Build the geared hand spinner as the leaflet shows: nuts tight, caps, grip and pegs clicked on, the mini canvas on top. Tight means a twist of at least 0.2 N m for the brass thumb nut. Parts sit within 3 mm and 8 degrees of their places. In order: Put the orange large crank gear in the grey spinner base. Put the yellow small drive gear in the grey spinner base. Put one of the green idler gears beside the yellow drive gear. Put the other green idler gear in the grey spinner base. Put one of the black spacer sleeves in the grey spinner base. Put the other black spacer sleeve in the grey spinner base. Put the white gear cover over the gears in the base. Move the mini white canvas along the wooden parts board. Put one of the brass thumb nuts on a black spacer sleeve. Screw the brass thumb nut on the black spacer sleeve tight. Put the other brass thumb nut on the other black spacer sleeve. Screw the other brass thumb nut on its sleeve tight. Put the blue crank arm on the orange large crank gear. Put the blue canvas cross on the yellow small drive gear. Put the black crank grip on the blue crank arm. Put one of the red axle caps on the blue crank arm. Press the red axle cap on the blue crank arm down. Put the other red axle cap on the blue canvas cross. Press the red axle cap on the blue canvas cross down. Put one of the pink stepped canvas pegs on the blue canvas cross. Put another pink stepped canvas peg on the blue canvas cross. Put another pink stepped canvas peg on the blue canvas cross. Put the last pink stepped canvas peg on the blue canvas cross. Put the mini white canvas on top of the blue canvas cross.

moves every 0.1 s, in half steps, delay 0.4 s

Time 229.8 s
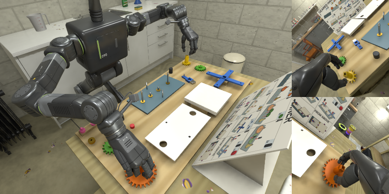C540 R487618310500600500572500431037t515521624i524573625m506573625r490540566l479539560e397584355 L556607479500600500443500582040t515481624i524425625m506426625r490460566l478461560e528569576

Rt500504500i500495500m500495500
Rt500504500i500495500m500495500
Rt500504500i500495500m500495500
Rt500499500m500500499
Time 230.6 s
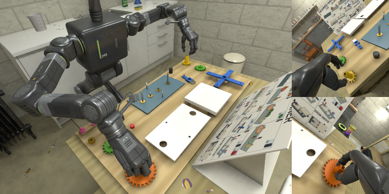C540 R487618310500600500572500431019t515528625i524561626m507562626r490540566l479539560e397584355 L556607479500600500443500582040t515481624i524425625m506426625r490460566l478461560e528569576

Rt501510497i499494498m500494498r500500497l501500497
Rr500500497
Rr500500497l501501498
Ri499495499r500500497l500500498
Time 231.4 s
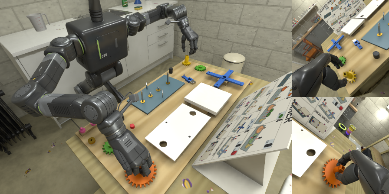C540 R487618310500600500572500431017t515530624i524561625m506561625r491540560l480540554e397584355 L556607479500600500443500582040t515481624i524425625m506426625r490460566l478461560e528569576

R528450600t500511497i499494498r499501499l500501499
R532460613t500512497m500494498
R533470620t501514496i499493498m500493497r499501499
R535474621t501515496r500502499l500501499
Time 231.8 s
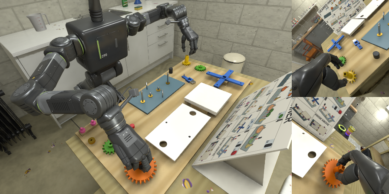C540 R488612314500600500572500431017t515530624i524561625m506562625r491541557l479540552e397581355 L556607479500600500443500582040t515481624i524425625m506426625r490460566l478461560e528569576

R533478620m500492497
R535476621
R535478621
R533478623
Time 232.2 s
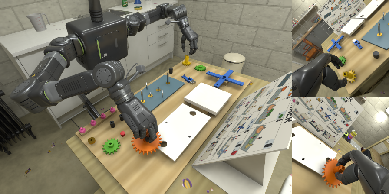C540 R494605335500600500572500431016t515530624i524561625m506562625r490542556l479541551e401579355 L556607479500600500443500582040t515481624i524425625m506426625r490460566l478461560e528569576

R533478623
R533476620
R535478621
R533476620
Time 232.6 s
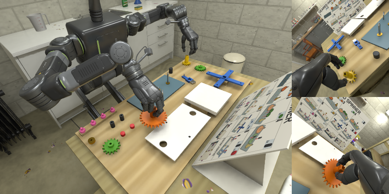C540 R501601358500600500572500431016t515530624i524561625m507562625r490543556l478541551e411577356 L556607479500600500443500582040t515481624i524425625m506426625r490460566l478461560e528569576

R532478621e582456536
R532476621e577432542
R532478621e574418550
R535476621e571408562
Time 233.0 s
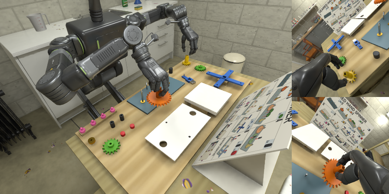C540 R508598381500600500572500431016t515530624i524561625m507562626r490543556l478541551e427573361 L556607479500600500443500582040t515481624i524425625m506426625r490460566l478461560e528569576

R533484617e568420567
R532490613e563426573
R525506592e551454562
R515520562e537482542
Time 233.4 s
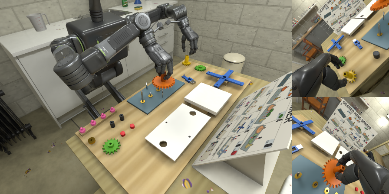C540 R515594404500600500572500431016t515530624i524561625m507562625r490543556l478541551e441559370 L556607479500600500443500582040t515481624i524425625m506426625r490460566l478461560e529569576

R504526530t502514496
R500516511
hold
hold
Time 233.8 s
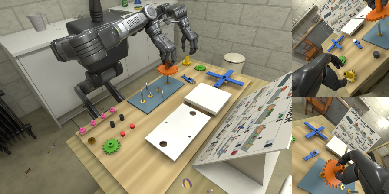C540 R521593424500600500572500431016t515530624i524561625m507562625r490543556l478541551e451549381 L556607479500600500443500582040t515481624i524425625m506426625r490460566l478461560e529569576

R497496500
hold
hold
hold
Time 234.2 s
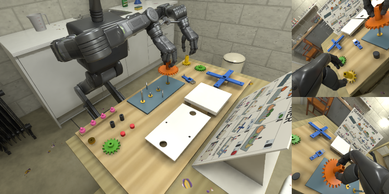C540 R521597426500600500572500431016t515530624i524561625m507562625r490543556l478541551e452550382 L556607479500600500443500582040t515481624i524425625m506426625r490460566l478461560e529570576

hold
R496498499
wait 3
R497498500500502500500
R497498500499504499500
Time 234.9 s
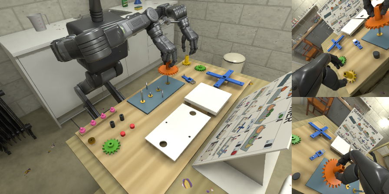C540 R521597426500600500572500431016t515530624i524561625m507562625r490543556l478541551e452551382 L556607479500600500443500582040t515481624i524425625m506426625r490460566l478461560e529570576

R497500500496506499500
R497502500494506500500
R497504500494506500500
R497504500
R497506500
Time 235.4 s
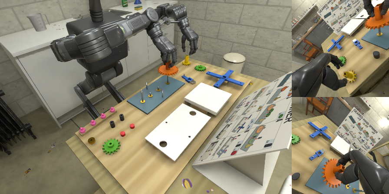C540 R521597426500600500571500430016t515530624i524561625m507562625r490543556l478541551e452550383 L556607479500600500443500582040t515481624i524425625m506426625r490460566l478461560e529570576

R497510500500502500500
R497512500
R497512500
R497510500
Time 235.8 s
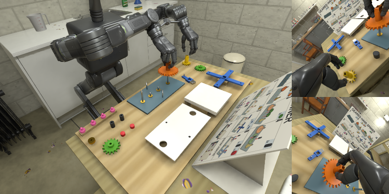C540 R521598426500600497569498427016t515530624i524561625m507562625r490543556l478541551e453550384 L556607479500600500443500582040t515481624i524425625m506426625r490460566l478461560e529570576

R496510501
R496510501
R497498500
hold
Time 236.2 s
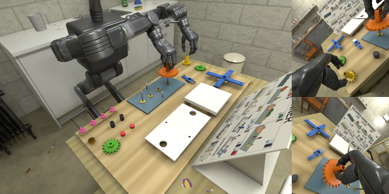C540 R521601426500600497568498427016t515530624i524561625m507562625r490543556l478541551e454552384 L556607479500600500443500582040t515481624i524425625m506426625r490460566l478461560e529570576

hold
hold
hold
hold
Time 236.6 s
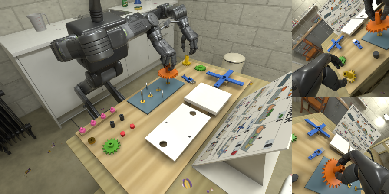C540 R521601426500600497568498427016t516530624i524561625m507562625r490543556l478541551e454552384 L556607479500600500443500582040t515481624i524425625m506426625r490460566l478461560e529570576

hold
R497500500
R497504500
R497508500
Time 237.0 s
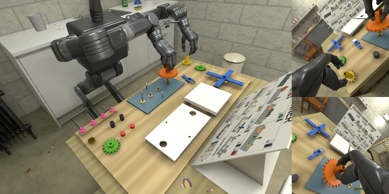C540 R521601426500600497568498427016t516530624i524561625m507562625r490543556l478541551e454552384 L556607479500600500443500582040t515481624i524425625m506426625r490460566l478461560e529570576

R497510500
R497510500
R497510500
R497510500
